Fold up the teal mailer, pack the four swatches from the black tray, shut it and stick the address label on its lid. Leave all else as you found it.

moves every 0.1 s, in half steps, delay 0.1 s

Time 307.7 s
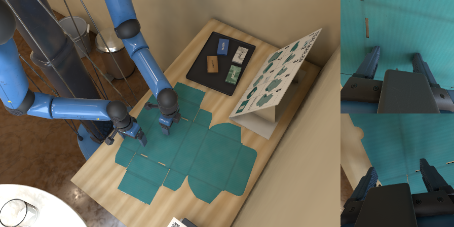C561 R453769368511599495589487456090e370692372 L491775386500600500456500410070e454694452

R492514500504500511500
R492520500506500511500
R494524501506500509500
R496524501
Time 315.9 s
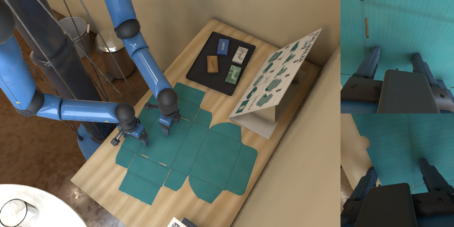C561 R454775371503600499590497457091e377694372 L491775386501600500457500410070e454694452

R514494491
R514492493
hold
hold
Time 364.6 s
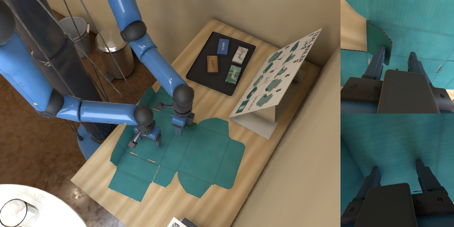C561 R469775369500600500592500461075e393696372 L503764377496600491461490408050e460692446

hold
hold
L505506497
L503510495
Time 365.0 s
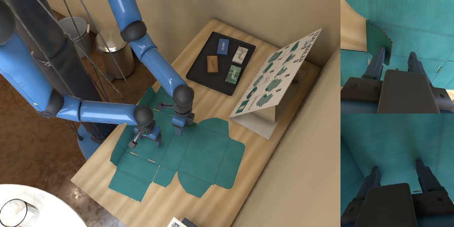C561 R469775369500600500592500461075e393696372 L503765377496600491461490408050e461692446

L501512494
L501512494
L501512494
L500512492
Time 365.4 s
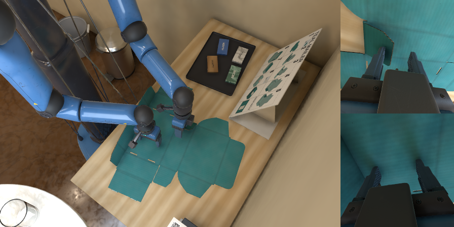C561 R469775369500600500592500461075e393696372 L503767376496600491461490408050e461691445

L500512492
L501512494
L503512495
L501514496
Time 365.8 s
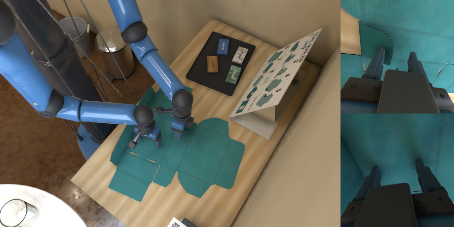C561 R469775369500600500592500461075e393696372 L502769375496600491461490408050e462691444

L501514494
L501514494
L501512496
L503514496
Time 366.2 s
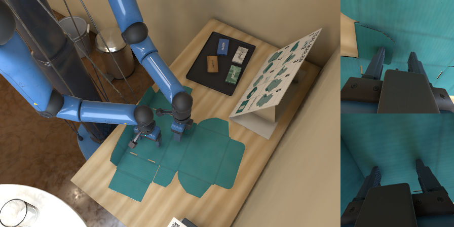C561 R469775369500600500592500461075e393696372 L502771374496600491461490408050e462691443

L503512496
L502506498
hold
hold
L504490503
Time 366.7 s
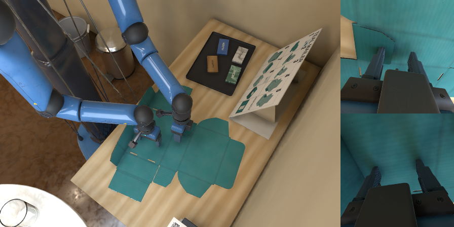C561 R469775369500600500592500461075e393696372 L502772374496600491461490408050e462690442

L505476507
L507468514
L511468518
L516472524
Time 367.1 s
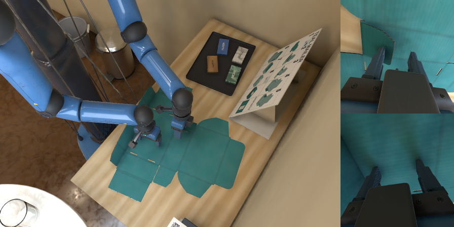C561 R469775369500600500592500461075e393696372 L503766377496600491461490408050e460692446

L519478528
L522490533505502505500
L525502538510502512500
L528506534515500517500
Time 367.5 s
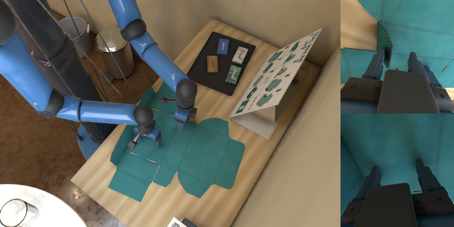C561 R469775369500600500592500461075e393696372 L507763384492600494460491409050e462692448

L526508532516502520500
L526504524516502522500
L525502519518500524500
L522498513518500524500
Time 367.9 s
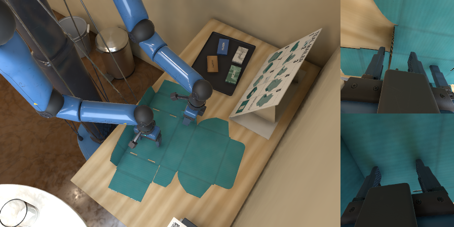C561 R469775369500600500592500461075e393696372 L512763390476597507461496408050e472688441

L517498508514502521500
L514500501512502519500
L509500498511500517500
hold
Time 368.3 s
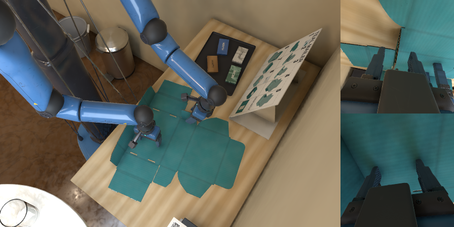C561 R469775369500600500592500461075e393696372 L514763391462591516460499408050e483679432

hold
hold
L504502499500500500495
L505500497
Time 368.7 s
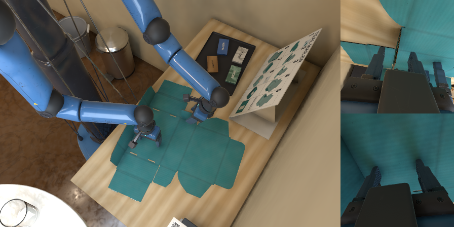C561 R469775369500600500592500461075e393696372 L514763391461591516461500408050e484679432

L505500497500500500495
hold
L502502498500500500495
hold
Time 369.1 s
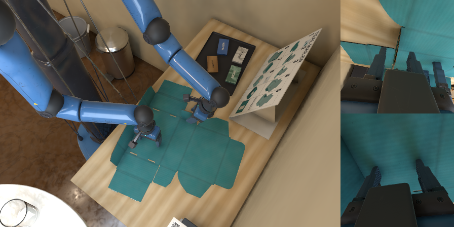C561 R469775369500600500592500461075e393696372 L514762391461591516461500408045e483679432

hold
L504502499500500502495
L504502499500500502495
hold
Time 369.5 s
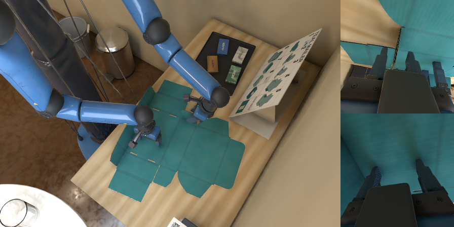C561 R469775369500600500592500461075e393696372 L514762391461591516461499408036e484679432

L502502498502500500495
hold
L502502498500500500495
hold
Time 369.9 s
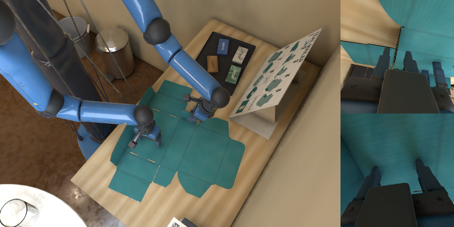C561 R469775369500600500592500461075e393696372 L514762391461591516461500408026e484679432

L504504499500500500495
hold
L504502499500500500495
hold
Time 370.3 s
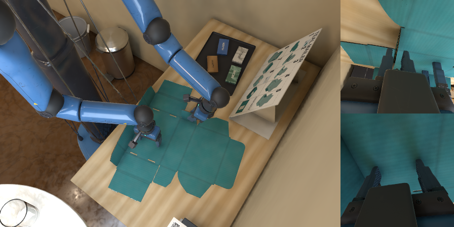C561 R469775369500600500592500461075e393696372 L514763391461591516461500408016e484679432

L502502498500500502495
hold
L504502499500500500497
hold
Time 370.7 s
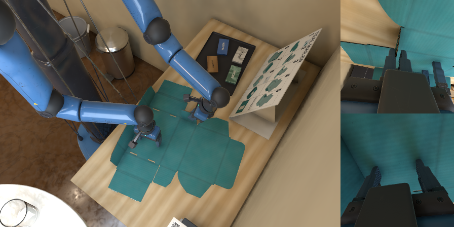C561 R469775369500600500592500461075e393696372 L514763391461591516461499408006e484679432

L502502498502500500497
hold
hold
hold
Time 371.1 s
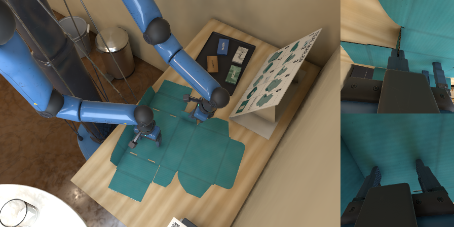C561 R469775369500600500592500461075e393696372 L514763391461591517461500408002e484678431

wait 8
L500500500497500495500
L498496500494500491500
L496496501493500486500
L494494501493500484500
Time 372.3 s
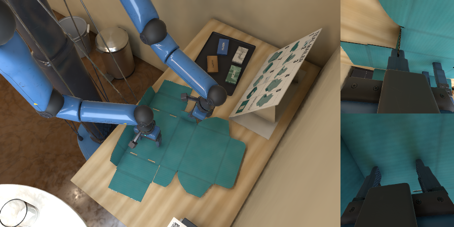C561 R469775369500600500592500461075e393696372 L513762391468594514461500408002e478684436

L491494502491500482500
L491494502491500482500
L491494504490500480500
L489494504490500478500
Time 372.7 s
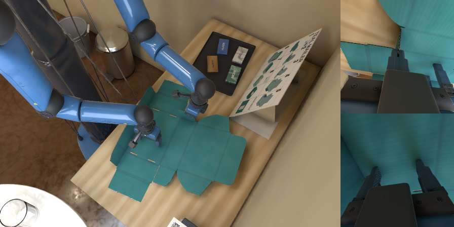C561 R469775369500600500592500461075e393696372 L511760392483598507461500408002e467690445

L487496505489500475500
L485496505487500473500
L485496505488500471500
L485498505487500473500
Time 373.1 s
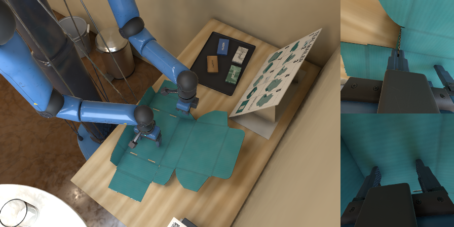C561 R469775369500600500592500461075e393696372 L508758394505600498461500408002e455695456

L485500505487500473500
L482500507489500473500
L482502507489500475500
L485504505490500480500
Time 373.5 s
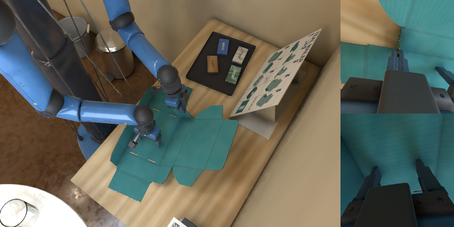C561 R469775369500600500592500461075e393696372 L504757395527596489461500408002e445696468

L491504504494500489500
hold
hold
L493506503
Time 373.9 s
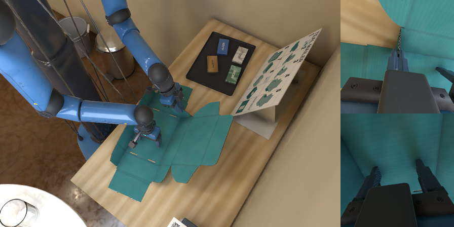C561 R469775369500600500592500461075e393696372 L503757396532594486461500408002e443696472

L485506505
L478508510
L473510513
L473512513503502507504
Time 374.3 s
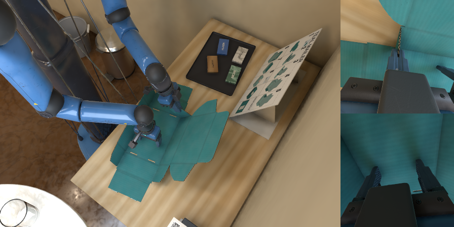C561 R469775369500600500592500461075e393696372 L500758397534593485461500408003e441696475

L475514511
L475516511
L475518511
L475518511
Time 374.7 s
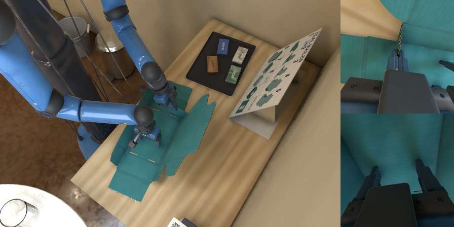C561 R469775369500600500592500461075e393696372 L496759399534593485461500408003e440696478

L476520509
L478522510
L480522508
L484522507
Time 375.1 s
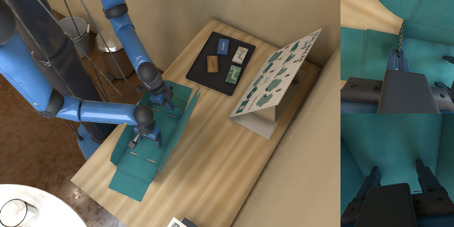C561 R469775369500600500592500461075e393696372 L492762400534593485461500408003e439695480

L487518505
L491516504
hold
hold
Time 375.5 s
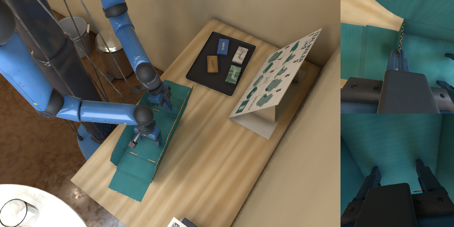C561 R469775369500600500592500461075e393696372 L491763401534593485461500408002e439695481

hold
L495514503502500509500
L495518503504500509500
L497524504506502511500
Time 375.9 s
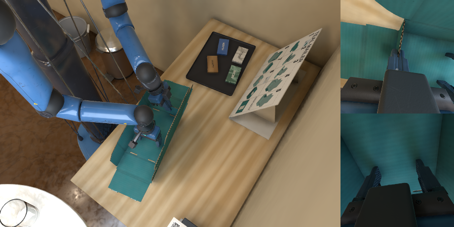C561 R469775369500600500592500461075e393696372 L490764401532594486461500408002e439695481

L498528502505502513500
L500532502506500511500
L502534500506500511500
L506540501505502513500
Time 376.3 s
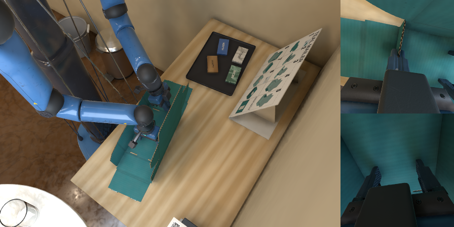C561 R469775369500600500592500461075e393696372 L489765402529595488461500408003e439695480

R498526502 L508544500507502516500
L513550497507500518500
R498528502 L517554495509500518500
R511506496 L511506496502500502500
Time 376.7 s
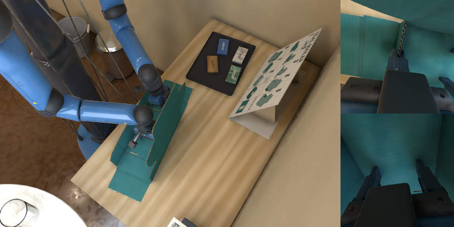C561 R469775369500600500592500461074e394696372 L488766402524596489461499408003e440695478

hold
R509506496500500500500
hold
hold
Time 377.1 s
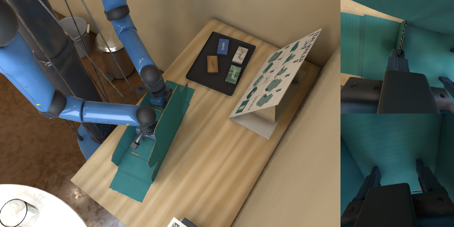C561 R471775368500600500592500461075e394696372 L490766401525596489461499408002e440696478

hold
hold
R495484497502500498460 L500508502500500502490
R487462491505500495460
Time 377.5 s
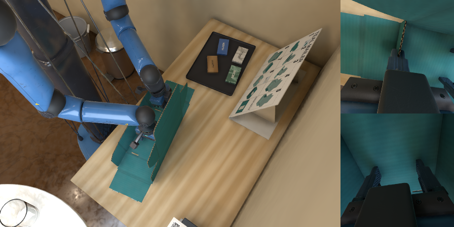C561 R470774368501600501592500461075e392696372 L490766401525596489461499408002e440696478

R484458487506500493460 L498510502
R480464480508502491500
R474474466514502491500 L500512502
R469484453520500490460
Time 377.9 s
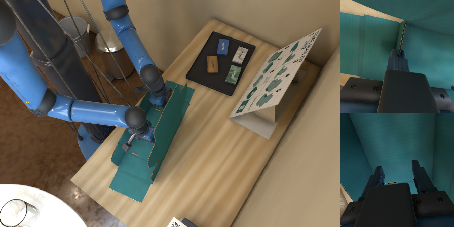C561 R465765362508599510592497460038e384695374 L490766401525596489461499408002e440696478

R466490436523500488460 L500514502
R467492422523500488465
R476494418525500489500
R486496418527500489500
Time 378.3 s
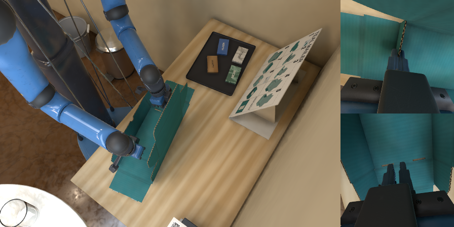C561 R458763348517595527591495459000e387695380 L490766401525596489461499408002e440696478

R499498422529500489500
R508500428530498492500
R514504431530496494500
R519506435530498494500
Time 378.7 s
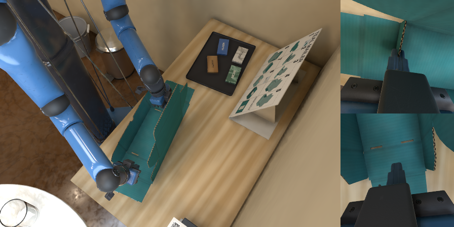C561 R459763331523585548591498460000e401696367 L490766401525596489461499408002e440696478

R531506439528498493500
R544506446524498493500
R559508459520500492500
R568512475518500493500
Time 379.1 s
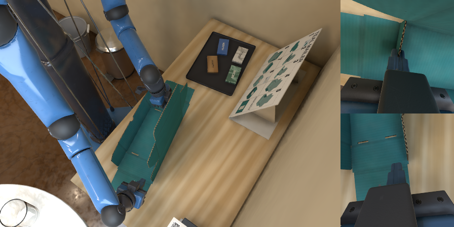C561 R469764320528572564592500460000e414690345 L490766401525596489461499408002e440696478

R557512499513500495500
R540510522509500496500
R526508542507500497500
R515506548504502499500
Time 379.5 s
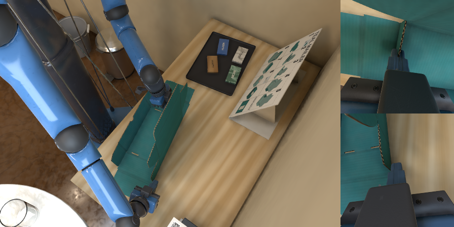C561 R478766324530565570592500461000e422686338 L490766401525596489461499408002e440696478

R507506536
R503502513502500498500
hold
R500502498500500500500
